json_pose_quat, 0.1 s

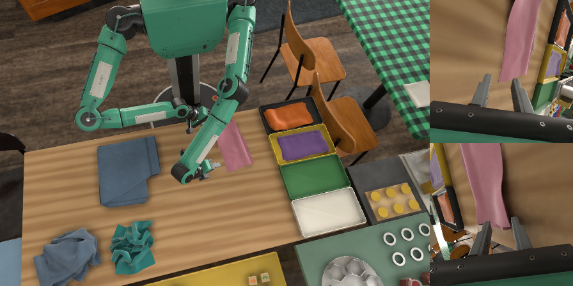R 407 48 35, 21 69 -69, 0 -71 -71, 34. L 626 1 59, -21 69 -69, 0 71 71, 34. Base. Camera 1040 -144 1293, -39 13 -91, 25 97 3
{"right": {"position": [0.407, 0.048, 0.035], "rotation": [0.379, -0.919, 0.041, -0.096], "gripper": 0.034}, "left": {"position": [0.626, 0.001, 0.059], "rotation": [0.096, 0.038, -0.919, -0.381], "gripper": 0.034}, "base": [0.000, 0.000, 0.000]}

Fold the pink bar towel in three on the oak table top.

{"right": {"position": [0.407, 0.050, 0.033], "rotation": [0.380, -0.919, 0.041, -0.096]}, "left": {"position": [0.626, 0.001, 0.060]}}
